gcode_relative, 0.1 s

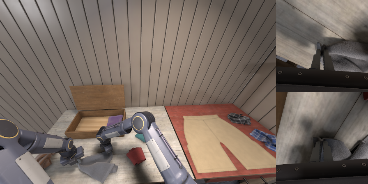R 414 189 26, 0 0 -100, -86 -51 0, 6. L 339 372 63, 0 0 -100, 43 -90 0, 7. Base. Camera 62 -4 796, 83 -6 -56, -8 -100 0

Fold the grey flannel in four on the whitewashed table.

T1 G91 G1 X-1.7 Y-0.1 Z10.6 A-0.4 B0.0 C-1.0 S7.7
T2 G91 G1 X-0.7 Y-1.5 Z8.6 A0.0 B0.0 C0.0 S4.7
